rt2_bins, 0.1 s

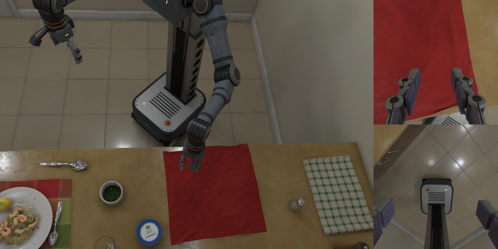R 607 27 406, 0 0 -100, 0 -100 0, 106. L 538 568 127, 21 12 -97, 59 -80 3, 44. Camera 918 759 1295, -39 -24 -89, -66 75 8

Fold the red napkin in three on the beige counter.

0 128 128 128 128 128 128 0 128 118 124 128 134 117 150
